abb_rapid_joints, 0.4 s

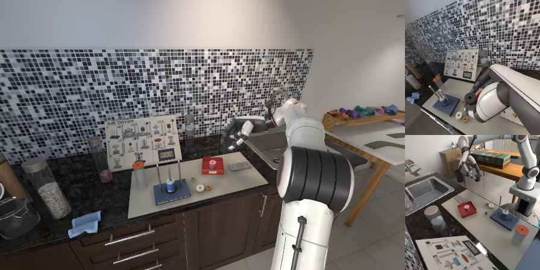R joints 35 25 72 23 106 -71, 634 -119 238, -16 70 -70, 97 22 0, 18, tips 21 39 176, 21 93 178, 10 64 89, -14 60 80, -31 60 72. Torso joints 430. Camera 31 134 618, 86 -20 -46, -23 -97 0
MoveAbsJ [35.1,24.7,72.3,22.9,105.9,-70.7], vmax, fine, tool0;
g_MoveTo 17.8;
Set_thumb [21.0,39.5,176.3];
Set_index [21.3,93.1,177.9];
Set_middle [9.5,64.1,88.9];
Set_ring [-14.2,60.2,79.8];
Set_little [-31.2,59.8,72.5];
Set_torso [430.0];

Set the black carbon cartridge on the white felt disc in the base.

MoveAbsJ [29.0,22.7,75.0,23.3,104.9,-70.6], vmax, fine, tool0;
g_MoveTo 2.6;
Set_thumb [21.7,51.5,173.4];
Set_index [23.0,81.8,175.5];
Set_middle [9.5,64.1,88.8];
Set_ring [-14.4,60.5,79.4];
Set_little [-30.6,59.7,72.5];
